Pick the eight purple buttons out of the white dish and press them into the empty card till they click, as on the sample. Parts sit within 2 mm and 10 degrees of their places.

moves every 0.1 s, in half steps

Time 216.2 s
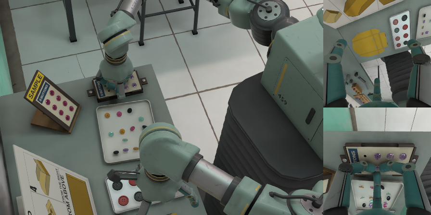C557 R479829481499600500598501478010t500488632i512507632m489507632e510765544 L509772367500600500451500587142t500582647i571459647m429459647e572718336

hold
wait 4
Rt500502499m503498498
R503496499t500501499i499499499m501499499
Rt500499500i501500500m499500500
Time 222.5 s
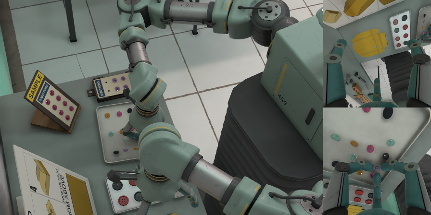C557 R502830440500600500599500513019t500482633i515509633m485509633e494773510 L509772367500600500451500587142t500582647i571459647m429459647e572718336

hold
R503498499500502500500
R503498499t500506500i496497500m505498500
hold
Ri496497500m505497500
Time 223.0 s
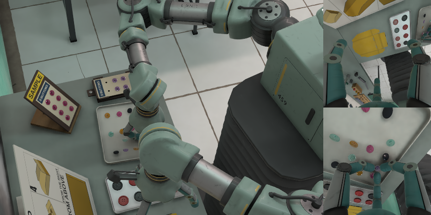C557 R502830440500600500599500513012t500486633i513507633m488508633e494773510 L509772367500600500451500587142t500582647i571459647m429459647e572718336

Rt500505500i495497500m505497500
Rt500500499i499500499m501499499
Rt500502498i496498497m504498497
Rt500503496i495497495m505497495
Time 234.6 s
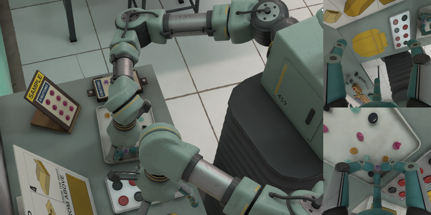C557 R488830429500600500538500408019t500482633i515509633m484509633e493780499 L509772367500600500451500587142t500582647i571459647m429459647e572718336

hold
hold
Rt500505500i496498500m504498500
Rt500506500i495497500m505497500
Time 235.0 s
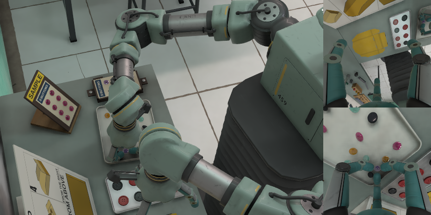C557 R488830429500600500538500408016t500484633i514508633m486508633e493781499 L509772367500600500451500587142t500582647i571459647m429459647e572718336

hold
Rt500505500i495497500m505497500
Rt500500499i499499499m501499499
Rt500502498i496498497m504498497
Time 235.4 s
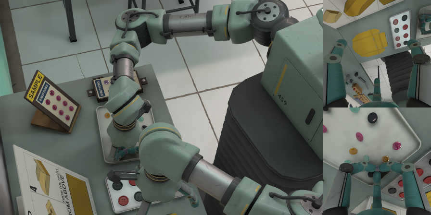C557 R488830429500600500538500408010t500488633i511506634m488507634e493780499 L509772367500600500451500587142t500582647i571459647m429459647e572718336

Rt500503496i495497495m505497495
hold
Rt500503498
R503498499i496497497
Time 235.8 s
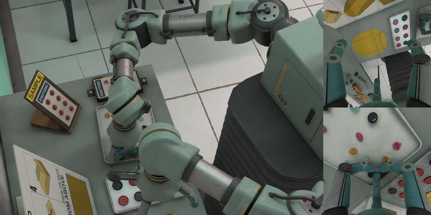C557 R488830429500600500538500408010t500487632i511507633m488506633e493781499 L509772367500600500451500587142t500582647i571459647m429459647e572718336

hold
hold
R502488501500502500500
R501478506500506500500
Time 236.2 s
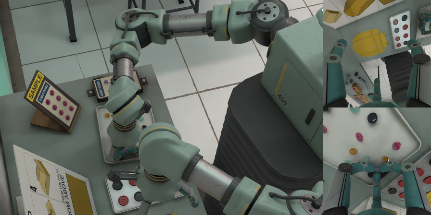C557 R488830429500600500538500408010t500487633i511506633m488506633e493781499 L509772367500600500451500587142t500582647i571459647m429459647e572718336

R496464519500508500500
R491454538500510500500
R482452561500512500500
R478454582500516500500
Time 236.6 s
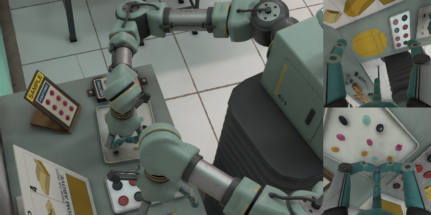C557 R486823436500600500532500405010t500487633i511506633m488506633e493777503 L509772367500600500451500587142t500582647i571459647m429459647e572718336

R472460600500518500500
R470468610500518500500
R468476614501518498500
R468484614501520498500
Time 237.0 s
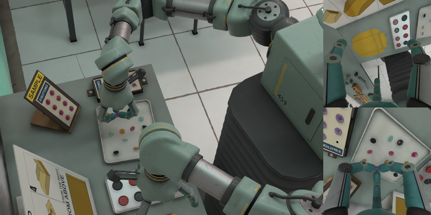C557 R481819451500600500523500403010t500487633i511506633m488506633e497772519 L509772367500600500451500587142t500582647i571459647m429459647e572718336

R468494614500520500500
R470502610500520500500
R473510598502516501500
R478514582502514501500
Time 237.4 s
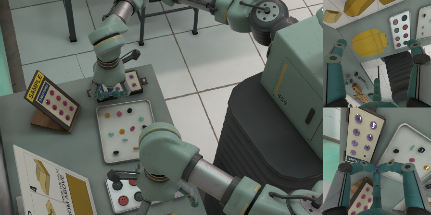C557 R475819471500600500512500401010t500487633i511506633m488506633e503770534 L509772367500600500451500587142t500582647i571459647m429459647e572718336

R485518560502512501500
R492520540500512500500
R497518522500510500500
R498514510500508500500
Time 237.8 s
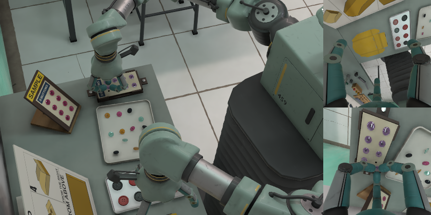C557 R473823478501600500505500400010t500487633i511506633m488506633e507770539 L509772367500600500451500587142t500582647i571459647m429459647e572718336

hold
R502504501
Ri496496497m506499497
hold
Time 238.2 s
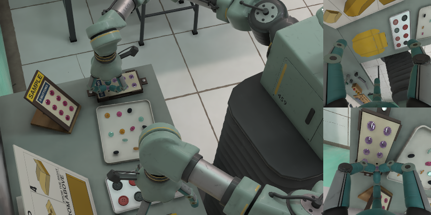C557 R473824479501600500504500400010t500487633i511506633m488506633e508771540 L509772367500600500451500587142t500582647i571459647m429459647e572718336

hold
R503496499
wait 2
R503498499
R504504501
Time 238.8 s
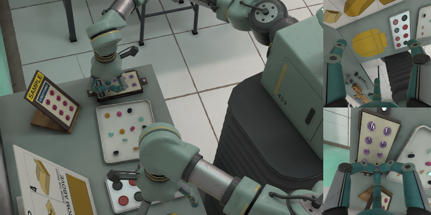C557 R473824479501600500504500400010t500487633i511506633m489507633e507771540 L509772367500600500451500587142t500582647i571459647m429459647e572718336

R504508501
R506512502
R504510501499500502500
R504508501
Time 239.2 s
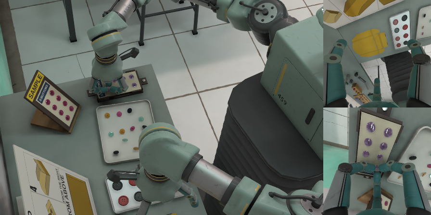C557 R473826479500600500504500400010t500487633i511506633m489507633e508772540 L509772367500600500451500587142t500582647i571459647m429459647e572718336

R503506499m504498498
R503506499
R503506499
R503506499
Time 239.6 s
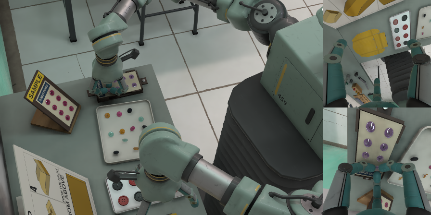C557 R473828479500600500504500400010t500487633i511506633m489506633e508773540 L509772367500600500451500587142t500582647i571459647m429459647e572718336

R503504499
R501502498
R501502498
R503504499
R503504499
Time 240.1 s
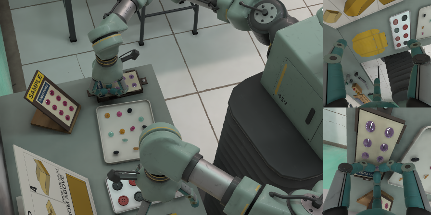C557 R473828479500600500504500400010t500487633i511506633m489506633e508773540 L509772367500600500451500587142t500582647i571459647m429459647e572718336

R503506499
R503498499
hold
hold
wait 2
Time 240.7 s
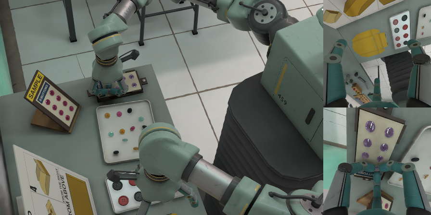C557 R473828479500600500504500400010t500487633i511506633m489506633e508773540 L509772367500600500451500587142t500582647i571459647m429459647e572718336

hold
Rt500503498i497498498m503498498
R503496499t500501500i499500500m501500500
Rt500499500i501501500m499501500
Rt500497500i502501500m498501500
Rt500496500i504502500m497502500
hold
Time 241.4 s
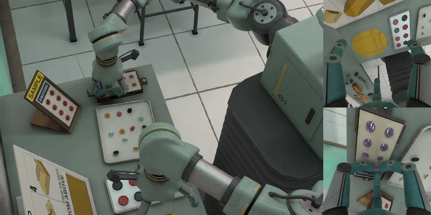C557 R473828479500600500504500400014t500485633i513507633m487507633e508773540 L509772367500600500451500587142t500582647i571459647m429459647e572718336

hold
Ri501501500
R503494499
R503484499
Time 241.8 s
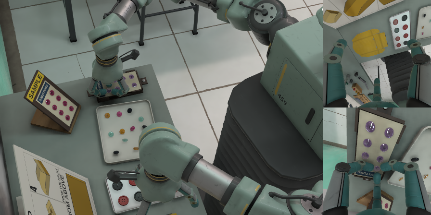C557 R473828479500600500504500400018t500483633i515508633m486508633e508773540 L509772367500600500451500587142t500582647i571459647m429459647e572718336

R506468499
R511446498
R522424496t500494500i505503500m495503500
R536400491t500486500i512507500m488507500
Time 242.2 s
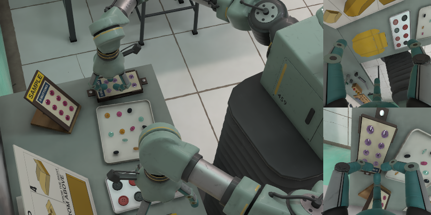C557 R475820478500600499504499400023t500480633i517509633m484509633e508770541 L509772367500600500451500587142t500582647i571459647m429459647e572718336

R548388490503500499500t500483504i518511508m481511508
R555390487t500481512i517510512m482510512
R555402487t500486512i513508511m487508511
R548422490t500491508
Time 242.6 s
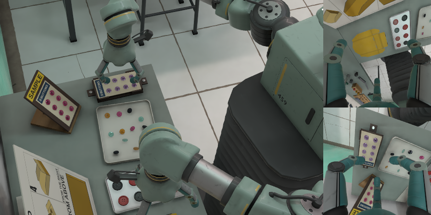C557 R483803476500600500504500400067t500459644i536521644m464521644e507763540 L509772367500600500451500587142t500582647i571459647m429459647e572718336

R540442491
R529460493
R519474496
hold
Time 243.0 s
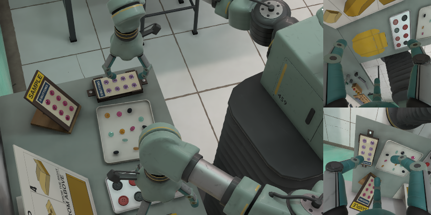C557 R488796476500600501504501400070t500457645i537522645m463522645e506760539 L509772367500600500451500587142t500582647i571459647m429459647e572718336

hold
R506496499
hold
hold
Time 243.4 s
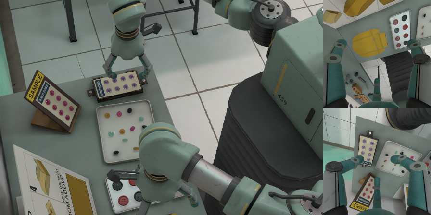C557 R488796476500600501504501400070t500457645i537522645m463522645e506759539 L509772367500600500451500587142t500582647i571459647m429459647e572718336

hold
hold
hold
hold
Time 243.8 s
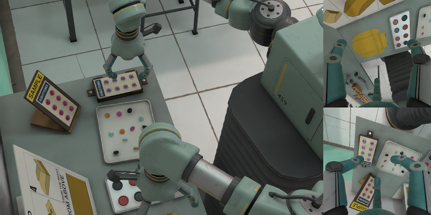C557 R488796476500600501504501400070t500457645i537522645m463522645e506759539 L509772367500600500451500587142t500582647i571459647m429459647e572718336

done
